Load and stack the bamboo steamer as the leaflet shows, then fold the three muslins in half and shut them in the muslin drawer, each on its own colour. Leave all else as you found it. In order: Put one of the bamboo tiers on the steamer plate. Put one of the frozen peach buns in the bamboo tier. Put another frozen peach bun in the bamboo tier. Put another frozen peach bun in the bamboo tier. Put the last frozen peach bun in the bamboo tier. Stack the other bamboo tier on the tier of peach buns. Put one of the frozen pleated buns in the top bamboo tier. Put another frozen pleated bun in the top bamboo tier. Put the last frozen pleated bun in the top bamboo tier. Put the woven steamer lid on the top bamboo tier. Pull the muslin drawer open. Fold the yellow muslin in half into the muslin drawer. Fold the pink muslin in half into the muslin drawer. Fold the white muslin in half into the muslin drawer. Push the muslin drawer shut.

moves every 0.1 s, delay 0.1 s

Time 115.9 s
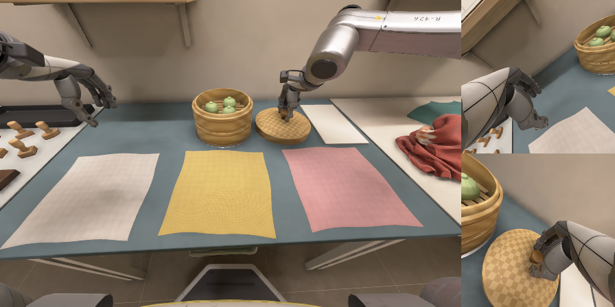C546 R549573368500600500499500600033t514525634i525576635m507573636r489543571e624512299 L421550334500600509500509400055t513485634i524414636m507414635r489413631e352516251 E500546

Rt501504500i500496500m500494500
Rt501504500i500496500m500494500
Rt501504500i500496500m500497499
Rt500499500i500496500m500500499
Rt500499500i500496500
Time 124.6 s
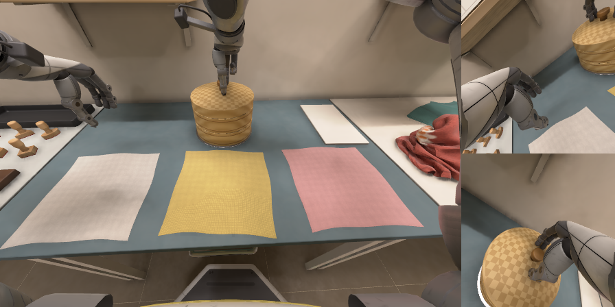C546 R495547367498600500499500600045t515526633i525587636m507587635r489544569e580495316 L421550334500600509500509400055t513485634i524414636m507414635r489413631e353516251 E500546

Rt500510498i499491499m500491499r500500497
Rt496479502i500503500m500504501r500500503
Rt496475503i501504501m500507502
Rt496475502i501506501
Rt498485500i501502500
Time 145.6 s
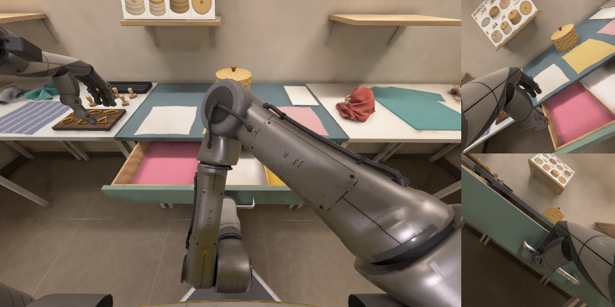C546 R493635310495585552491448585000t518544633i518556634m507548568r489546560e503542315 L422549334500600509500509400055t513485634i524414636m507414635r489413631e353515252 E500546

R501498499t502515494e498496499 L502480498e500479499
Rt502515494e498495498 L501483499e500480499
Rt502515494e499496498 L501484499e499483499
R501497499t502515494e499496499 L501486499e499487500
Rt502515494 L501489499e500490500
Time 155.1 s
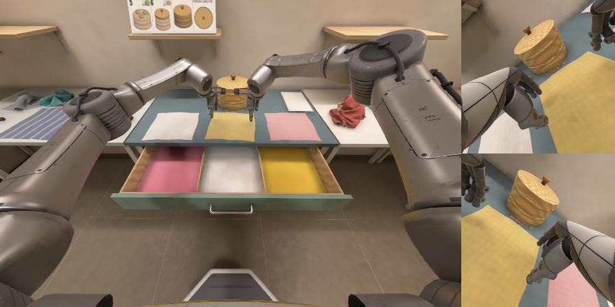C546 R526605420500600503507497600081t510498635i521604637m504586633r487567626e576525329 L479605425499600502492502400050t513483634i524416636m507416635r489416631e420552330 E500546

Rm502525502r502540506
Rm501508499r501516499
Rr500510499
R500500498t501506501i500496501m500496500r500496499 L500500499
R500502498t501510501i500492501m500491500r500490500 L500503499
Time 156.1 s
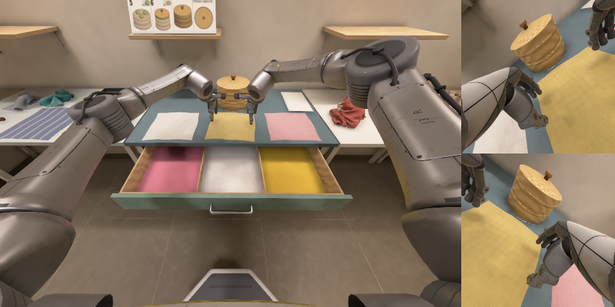C546 R526611420500600503507497600068t512510634i525595635m506593635r489592631e575528329 L479612426499600502492502400050t513483634i524416636m507416635r489416631e421555330 E500546

R501516498t501504500i500494500m500495500r500495500 L501516499500501499500
R501514498t500503500i500495500m500495500r500496500 L501514499
R500512498t500503500i500495500m500496500 L500511499
R500510498t500507500m500498500r500498500 L500509499
R500509498t500500501i500499500 L500507498
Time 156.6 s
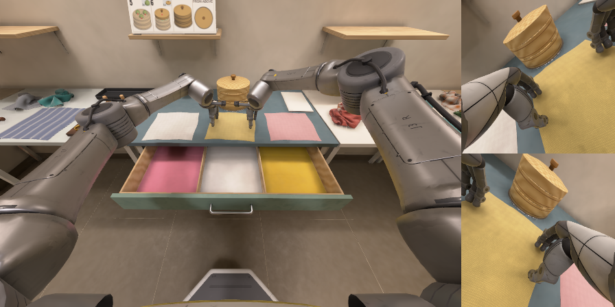C546 R527618420500600502507498600052t513516634i525585635m506584635r489585631e574532330 L479619426500600502491502400050t513483634i524416636m507416635r489416631e422559330 E500546

R500507499t500501500i500499500m500499500 L501505498
R499504499t500499500m500499500 L501503498
R500502499 L500502499
L500501499
Lt500499500
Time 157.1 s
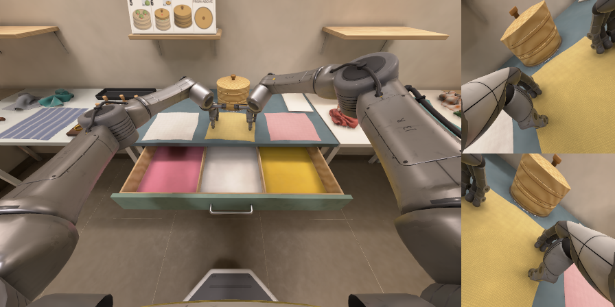C546 R527621420500600503507497600049t513518634i525584635m506584635r489585631e574534331 L479621426500600502491502400050t513483634i524416636m507416635r489416631e422560330 E500546

hold
hold
R500501499 L500502499
R500502499499500501500 L500504499499500500500
hold
hold
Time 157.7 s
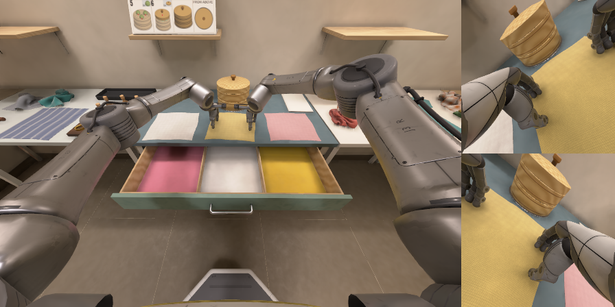C546 R527621420499600501508499600049t513518634i525584635m506584635r489585631e574535331 L479622426500600500492500400050t513482634i524416636m507416635r489416631e423561331 E500546

hold
Rt500503500i500497500m500497500r500496500 Lt501496500i500504500m500504500r500503500
Rt501504500i500496500m500495500r500495500 Lt501495500i500505500m500505500r500505500
Ri500496500r500495500 Li500506500m500505500r500505500
Rt501504500i500496500m500495500r500495500 Li500506500m500505500r500505500
Rt501504500i500496500m500496500r500495500 Lt501495500i500506500m500505500r500505500
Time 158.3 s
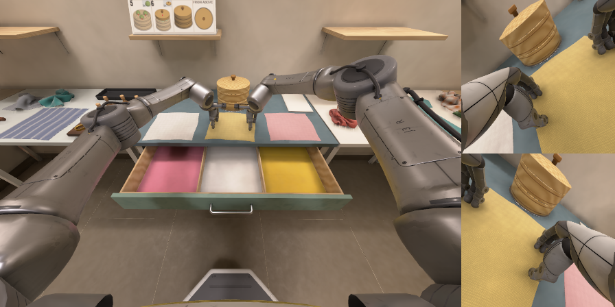C546 R527621420499600501508499600044t513519634i525580635m506579635r489579632e574535331 L479622426500600500491500400044t513482634i524422636m507421635r489421631e423561331 E500546

Rt501505500i500496500m500495500r500495500 Lt501494500i500506500m500505500r500505500
Ri500496500m500495500r500495500 Li500507500m500505500r500505500
Rt501506500i500496500m500496500r500494500 Lt501493500i500508499m500505500r500505500
R500502500t501506500i500496500m500495500r500494500 Lt501492500i500504499m500505500r500505500
Rt501507500i500496500m500496500r500494500 Li500502499m500505500r500505500
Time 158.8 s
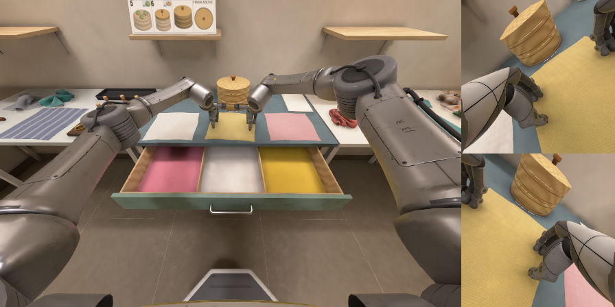C546 R527621420499600501508499600036t514520634i525573635m506572635r489570632e574535331 L479621427500600501492501400036t513480635i525429636m507429635r489429631e423561331 E500546

Rt500502499i500496500m500495500r500494500 Lt501491500m500505500r500505500
Ri500496500m500495500r500494500 Lt502491499m500505500r500505500
Ri500496500m500495500r500494500 Lt502490499m500505500r500505500
Rt500503500i500496500m500495500r500494500 Lt502488499m500505500r500505500
Rt500503500i500496500m500495500r500494500 Lt502489499m500505500r500505500
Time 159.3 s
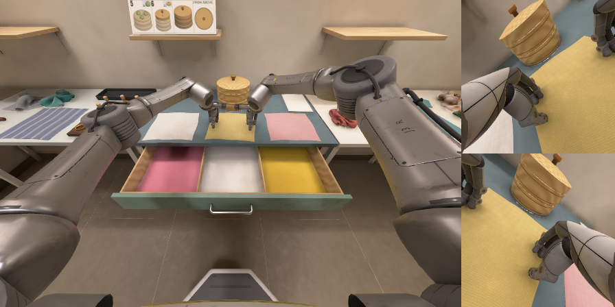C546 R527621421499600501508499600030t513519634i525567635m506565635r489561632e574536332 L479621426500600500491500400030t514479635i525428635m507437636r489437631e423561331 E500546

Ri500496500m500495500r500494500 Lt502488499m500506500r500505500
Ri500495500m500494500r500494500 Lt502487499m500506500r500505500
Ri500495500m500499499r500495499 Lm500506500r500505500
Ri500495500 Lt502486499m500506500r500505500
Ri500495500 Lt503484499r500504500
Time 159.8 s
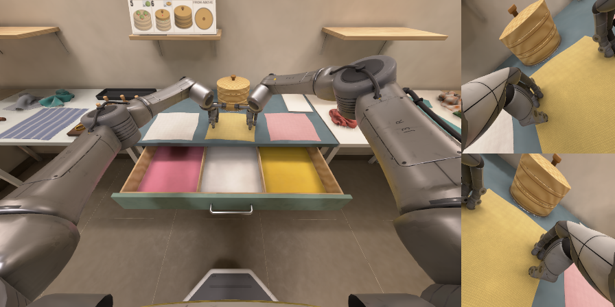C546 R527621421499600502507498600022t514522634i525560635m506561635r489552631e574535332 L479621426500600500491500400025t514478636i525428635m507446636r489445632e423560331 E500546

Ri500495500 Lt503484498
Ri500494499
Lt503483497i500503500m500502499r500497500
Rt501509500i499496499m500499500r500502500 Lt503479496i500505499
Rt501513499i499497499m500498500 Lt503478495i499506498m499503498
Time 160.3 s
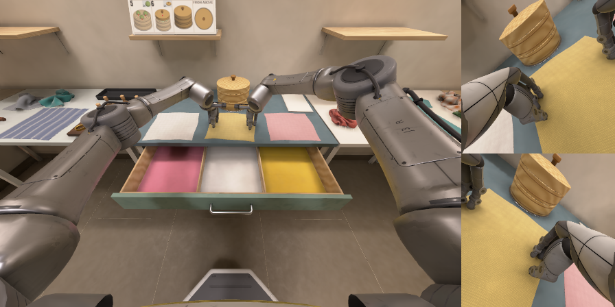C546 R527621421499600502508498600019t514523634i525554635m506561635r489551631e574535332 L479621426500600500491500400018t514473636i525429635m507449636r489448631e423560331 E500546

Rt502515498i498496498m500497499r500501500 Lt502481495i499505498
Rt502515497i499494498m500496499r500499500 Lt501486496
Rt501512498 Lt501487496i500501500
Rt500507499m500497500 Lt501489497
Rt500506499i499497499m500497500 Lt501489497
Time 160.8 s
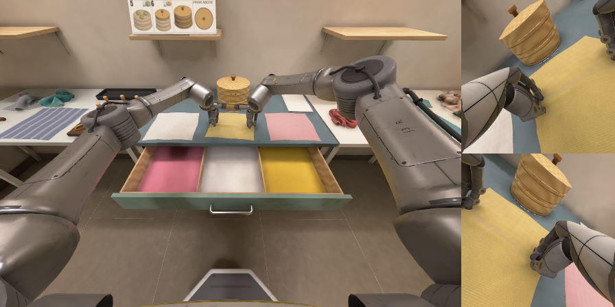C546 R527622421499600501508499600000t516536633i524548633m506557634r489552631e574536331 L479622426500600500491500400003t516462634i524435633m506450635r489445632e423561331 E500546

Rt500507499m500496500 Lt501489497
Rt500507498 Lt501489497
Rt500508498m500496499 Lt501489497
Rt500507498 Lt501489497r500501500
Rt500509498i499495498m500497499 Lt501487496i500502500
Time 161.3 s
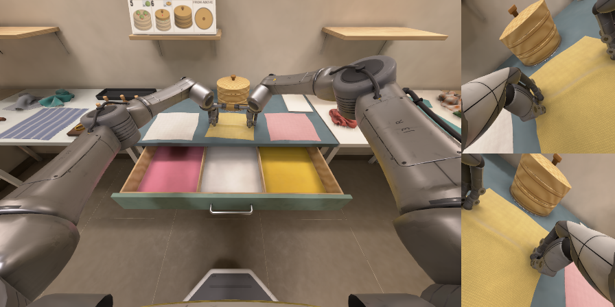C546 R527621421499600502507498600000t517538633i524549634m506554634r489552631e574536331 L479622426500600500491500400003t517462634i524435634m506450635r489445632e423561331 E500546

Rt501518494i497490496m500495498 Lt502478492i499507498m500506497
Rt503526489i496486493m499493497 Lt503470487i499511496m500508495
Rt503526488 Lt503470486
Rt502525489i498484492 Lt502479490r500501500
Rt502523489i496484492 Lt501480491
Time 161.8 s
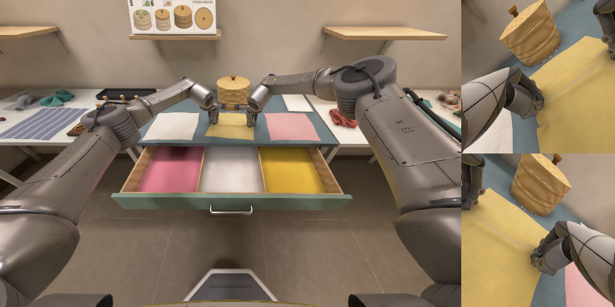C546 R527622421499600502508499600000t517542632i524550634m505548632r489552631e574535331 L479622426500600501492501400000t519451631i524440632m508450635r489447632e423561331 E500546

Rt502523489 Lt501481491i499507498
Rt502524489m501496498 Lt502480490
R499499499t502523490i495485492 L500502499t502480490i499508497
R499498499t502524490m500496498 L500500499t502480490r500501500
R499495499t502524490m499495498 L500497499t502480490
R500491498t502524489 L500493499t502480490
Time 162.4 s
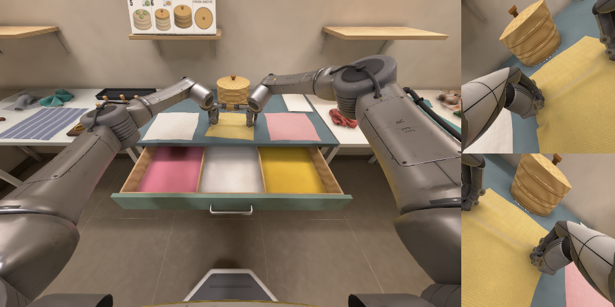C546 R526621420499600501508499600000t518543632i525550634m507548633r489552631e574535331 L480622426500600501491501400000t519450631i525440633m508450635r489447632e423560330 E500546

R500488498t502523489 L500489498t501481491
R500488498t502523489 L501487497t501481490
R501490499t502523489 L501490497t501481490
R502493499t502523489i496487493m499498497r500503500 L500493498t501481490i498509497
Rt502523489 Lt501481490
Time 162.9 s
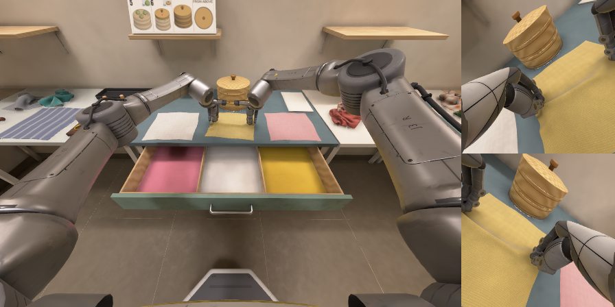C546 R527617420499600502508499600000t518544632i524552635m506548633r489552631e575532330 L480617426500600501491501400000t519449631i525440633m508451634r489448632e422558330 E500546

R501498499t502523489 Lt501481490
Rt502522489i499484492 L500499499t501481490
R500499499t502522490 Lt501481490
Rt502522490 Lt501481490
Rt502522490 L500498498t501481490
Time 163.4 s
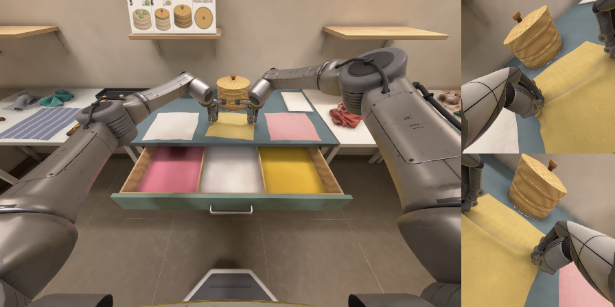C546 R527616420499600501508499600000t518545632i524553635m506549632r489555631e575532330 L480617426500600501492501400000t519449631i524440633m508451634r489448632e422558330 E500546

R500496498t502521490 L500496498t501481490
R500493498t502521490 L500493499t501481490
R500488498t502521490 L500489499t501481490
R500485497t502521490 L500484499t501481490
R500482498t502521490 L500481498t501481490
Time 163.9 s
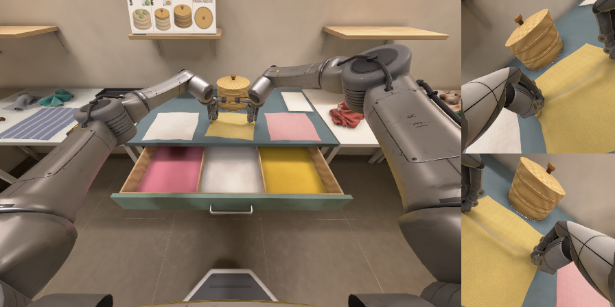C546 R527613420499600502508498600000t518545632i524553635m506549632r489555631e576530329 L480613426500600501491501400000t519449631i524440633m508451634r489448632e422556330 E500546

R500481498t502521490 L500480497t501481490
R500480499t502521490 L500480497t501481490
R499480499t502521490 L500479498t501481490m498507496
R500481499t502521490 L500479499t501481490
R500481499t502521490 L499479499t501481490
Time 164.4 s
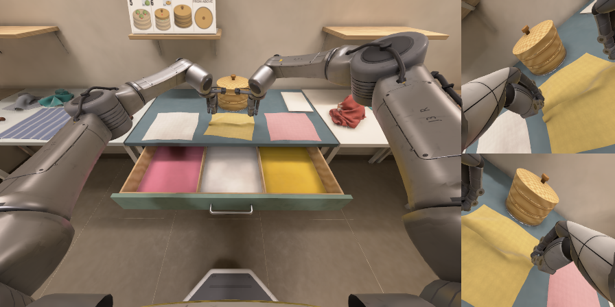C546 R527603420499600502508498600000t518545632i524553635m506549632r489555631e577525328 L480603426500600501492501400000t519449631i524439633m507451634r489448632e421550331 E500546

R500480499t502521490 L499479499t501481490m499503497r500497500
R499479499t502521490 L499479499t501481490
R500479499t502521490e495493500 L500479499t501481490m499503497
R501480499t502521490 L501479500t501482490
R500479498t502521490 L501479499t501482491
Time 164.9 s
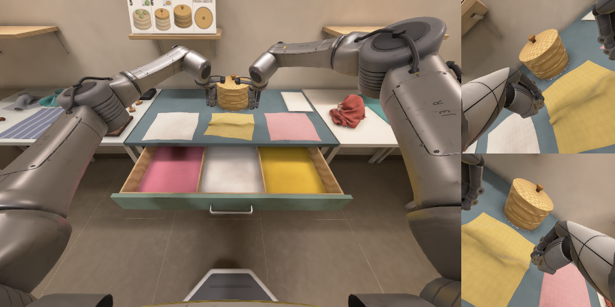C546 R527594420499600502508498600000t518545632i524553635m506549632r489555631e577521327 L479594426500600501491501400000t519449631i524439634m507450633r489445632e421546331 E500546

R500480498t502521490 L500480498t501482491
R500481499t502521490 L500481498t498510504i501495502m500495502
R501485499t502521490 L499485498t499507504i501498502
R501489499t502521490 L499490498t499505503i501501501
R500493499t502521490 L499494498i500504500
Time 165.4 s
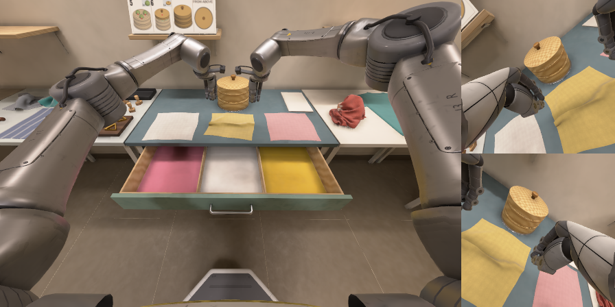C546 R527585420499600502508499600000t518545632i524553635m506549632r489555631e578516326 L479585426500600501491501400000t519450633i525437635m506448634r489445632e421541331 E500546

R500496498t502521490 Lt499504502i500505500
R500498498t502521490 L500498499i499505500
Rt502521490 Li499507500
Rt502521490 Lt500496498i499507497m500499500
Rt502521490 Lt501488495i498511495m500502499
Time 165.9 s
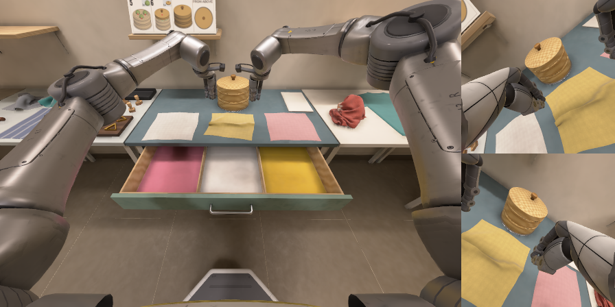C546 R527585420499600502508499600000t518545632i524553635m506549632r489555631e578516326 L479584426500600501491501400000t518451634i525440637m506448634r489445632e421540331 E500546

Rt502521490 Lt502480491i497514493m500504498
R499499498t502521490 Lt503474487i496519492m499506497
Rt502521490 Lt503475487
Rt502521490 Lt502476488
Rt502521490 Lt501482491i494516493m500501499
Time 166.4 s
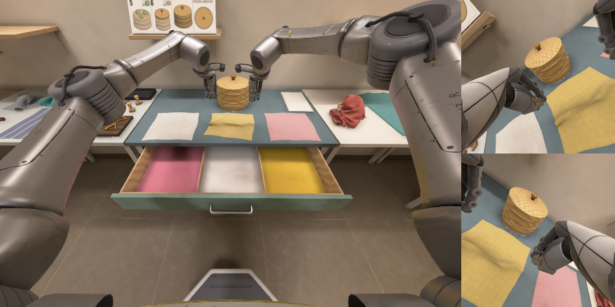C546 R527585420499600502508499600000t518545632i524553635m506549632r489555631e578516326 L479585426500600501491501400000t519445631i529441636m505452632r489445632e421541331 E500546

Rt502521490 Lt501485492i493515494m501500500
Rt502521490 Lt501487493i494514494m501499500
Rt502521490 Lt501485492i495516493
Rt502521490 Lt501483492i496518493m500501500
Rt502521490 Lt502479488i495520491m500502499
R500500498t502520491i497486493m500498499r500501501 L500500498t502480489i495519491m500501499r500499500
R499503498t499506497i500501499m501509502r500511502 L500503499t499496497i498505498m501489503r500490501
R499507498500501499500t496481502i503524502m501530505r500527502 L500509500t494527504i501486500m501470505r500475502
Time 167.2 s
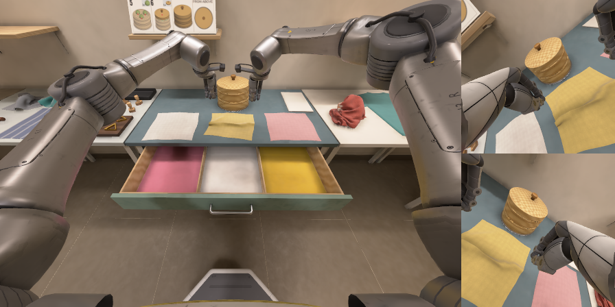C546 R527585420499600502508499600000t518545632i523554635m506550632r489555631e578516326 L479585426500600501491501400000t520445631i524438637m506452632r489445632e421541331 E500546

R499515499t494467503i503534501m501540504r500530500 L501516501t493540503i501474500m502463504r500472501
R500522500500501500500t494464502i501533500m500528500r500528498 L501523501t494536504i501478500m501466502r500474498
R499527500500502500500i500520498m499514498 L501527502t496524499i500483498m499483499r500486498
R498528501500502500500m499508498r500508499 L501528502500501500500r500493499
R496527501500502500500i500503500m500506500 L500527502t499506499e508522501
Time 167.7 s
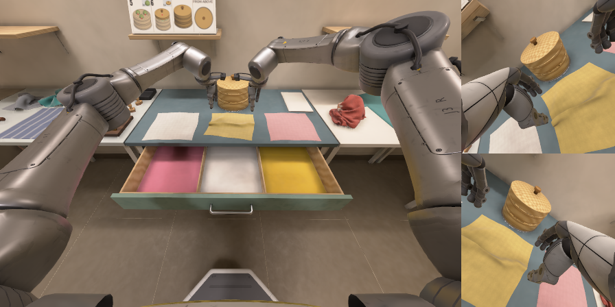C546 R526595420500600501510499599066t512509634i525593635m506590635r489594631e575521328 L480595427500600501491501400060t513486634i525411636m507409635r489409631e423547331 E500546

R497527500500502500500 L500527501
R498525500 L500525500
R499524500500502500500 L500523500
R500520500 L500521500500501500500
R499518500501502500500 L500519500
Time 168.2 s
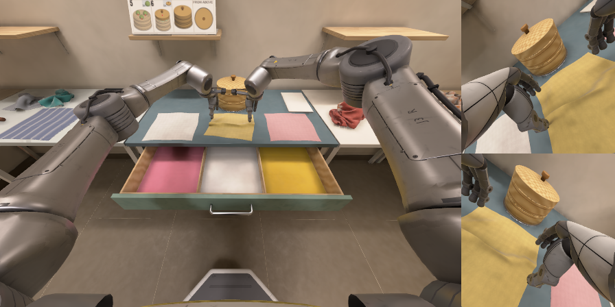C546 R525609422500600501513499599071t512507633i525595636m507595635r489595631e572529330 L480609428500600500491500400065t512490634i525408635m507409635r489408632e425555331 E500546

R500516499 L500516501
R501514498500502500500 L500515500
R501512498 L499513499
R500511499 L499511498501501500500
R500510499 L499509498
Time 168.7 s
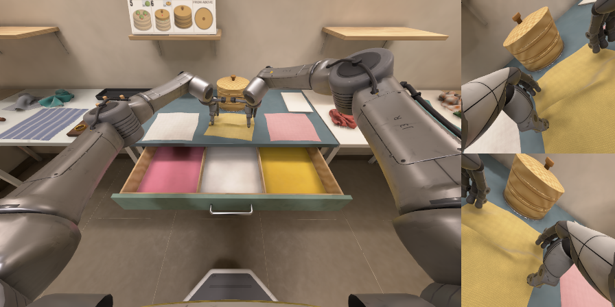C546 R525617422500600501516499599071t512507633i525595636m507595635r489595631e570533331 L479617429500600500490500401065t512490634i525408635m507409635r489408632e426559331 E500546

R500509498 L500509499
R501508497 L500508499
R501507497 L499507498
R501505497 L499504498
R500502498 L499503498
